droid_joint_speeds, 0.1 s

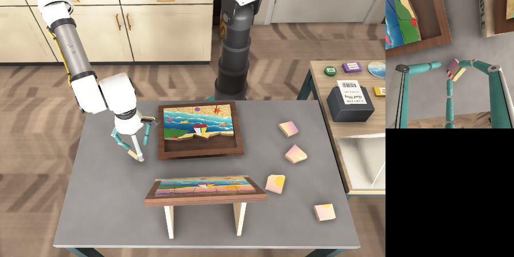R joints 71 108 -103 102 -91 58 -115, 237 -586 876, 0 0 -100, 31 -95 0, 50, tips 0 -31 200, 28 16 200, -28 16 199. Torso joints 447. Base. Camera 766 -687 1734, -48 29 -83, 53 85 -2

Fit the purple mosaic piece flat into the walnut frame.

[-0.04, 0.00, 0.08, 0.09, -0.03, 0.04, 0.77, 0.73, 0.000, 0.000, 0.000, 0.000, 0.000, 0.000, 0.000, 0.000, 0.000, 0.000, 0.000, 0.000, 0.00]
